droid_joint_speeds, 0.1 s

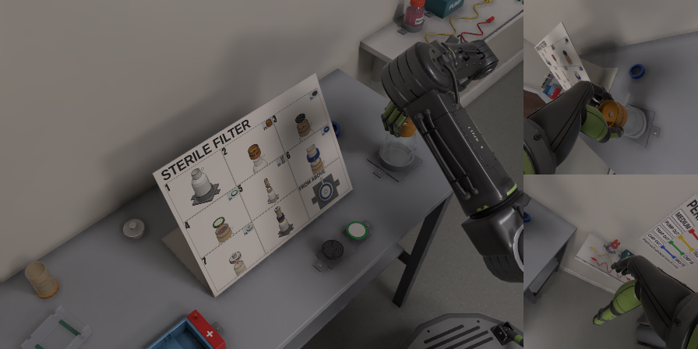R joints 104 51 -67 94 -97 91 -152, 520 -245 1111, 0 1 -100, 97 25 0, 96, tips 15 -12 123, 21 106 124, 4 106 125, -13 107 122, -28 104 102. L joints 121 14 -123 99 95 -93 142, 480 124 928, 0 0 -100, -38 -93 0, 47, tips 16 -13 124, 21 -75 125, 4 -74 125, -12 -67 122, -28 -69 109. Torso joints 329. Base. Camera -212 759 1792, 60 -24 -76, -38 -93 0

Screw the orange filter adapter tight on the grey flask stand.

[0.00, 0.00, 0.00, 0.00, 0.00, 0.00, 0.00, 0.00, 0.000, 0.000, 0.000, 0.000, 0.000, 0.000, 0.000, 0.000, 0.000, 0.000, 0.000, 0.000, 0.000, 0.000, 0.000, 0.09, 0.54, 0.04, 0.72, -0.90, 0.71, -1.28, 0.67, 0.000, 0.000, 0.000, 0.000, 0.000, 0.000, 0.000, 0.000, 0.000, 0.000, 0.000, 0.000, 0.000, 0.000, 0.000, 0.000, 0.000, 0.000, 0.00]
